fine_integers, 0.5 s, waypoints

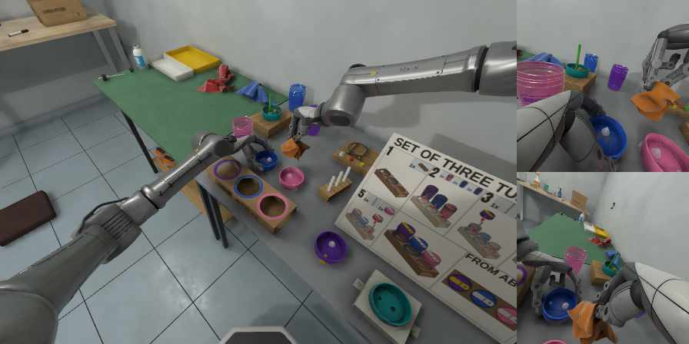R 709 -121 128, 6 20 -98, 95 29 12, 0, tips 17 41 134, 26 53 135, 6 50 135, -11 46 60. L 709 -29 26, -23 -72 -65, -95 31 0, 77, tips 11 -5 134, 26 -98 136, 7 -98 135, -11 -46 60. Base. Camera 135 -1 606, 66 0 -75, 0 -100 0
70914,-12124,12817,-18124,-24635,-3045,0,1701,4136,13434,2626,5261,13527,646,5033,13488,-1131,4632,5991,70919,-2940,2636,13929,-19197,6368,7709,1111,-487,13381,2603,-9815,13554,736,-9818,13516,-1119,-4625,6019,0,0,0

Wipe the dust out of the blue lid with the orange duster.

70927,-12104,12807,-18145,-24654,-3053,0,1793,5501,12957,2312,4442,13145,590,4502,13184,-1127,4553,6126,70920,-2899,2633,14024,-19151,6409,6271,1211,-3184,13180,2510,-8472,13546,678,-8449,13408,-1114,-4520,6120,-15,-23,10
